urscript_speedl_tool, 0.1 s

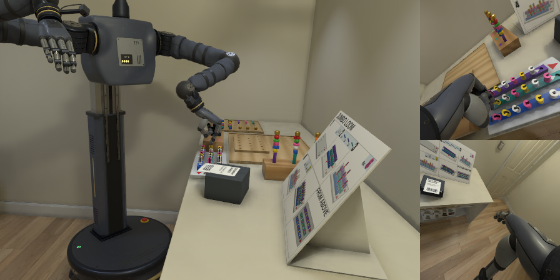R -395 59 880, 0 100 0, 59 0 -81, 96, tips 15 -30 113, 21 123 113, 4 124 114, -13 124 110, -29 118 91. L 17 330 1201, 0 100 0, -100 0 -6, 0, tips 21 -44 81, 17 -48 124, 6 -44 75, -10 -40 66, -22 -38 60. Base. Camera 410, 1 26 97, 100 -4 0

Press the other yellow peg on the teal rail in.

speedl(in_tool([0.000, 0.000, 0.000, 0.00, 0.00, 0.00]), a=5) # right
rq_move(0) # right
set_thumb([0.000, 0.000, 0.000]) # right
set_index([0.000, 0.000, 0.000]) # right
set_middle([0.000, 0.000, 0.000]) # right
set_ring([0.000, 0.000, 0.000]) # right
set_little([0.000, 0.000, 0.000]) # right
speedl(in_tool([0.000, 0.000, 0.000, 0.00, 0.00, 0.00]), a=5) # left
rq_move(255) # left
set_thumb([0.000, 0.000, 0.000]) # left
set_index([0.000, 0.000, 0.000]) # left
set_middle([0.000, 0.000, 0.000]) # left
set_ring([0.000, 0.000, 0.000]) # left
set_little([0.000, 0.000, 0.000]) # left
set_base([0.000, 0.000, 0.00])
